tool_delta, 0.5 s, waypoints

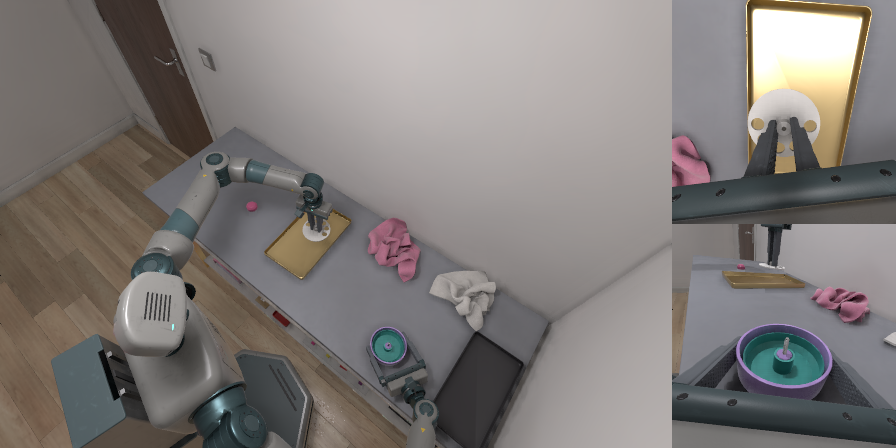R 157 1255 349, -33 31 89, 94 0 35, 123. L -96 1193 791, 0 100 0, -91 0 41, 20. Base. Camera 1283, -1 83 56, 100 1 0

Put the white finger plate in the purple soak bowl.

R501500499500500500489 L616338494500500500490 B500500500
